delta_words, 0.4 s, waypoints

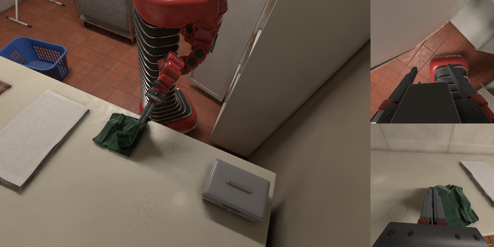R -99 712 446, -45 47 -76, -86 0 51, 2. L 335 1053 1437, 0 100 0, 38 0 -92, 80. Camera 1750, 10 84 53, 99 -12 0

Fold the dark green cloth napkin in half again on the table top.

R right 74 down 24 near 31 tipaway 1 ccw 7 tipright 1 open 1 L right 0 tipaway 0
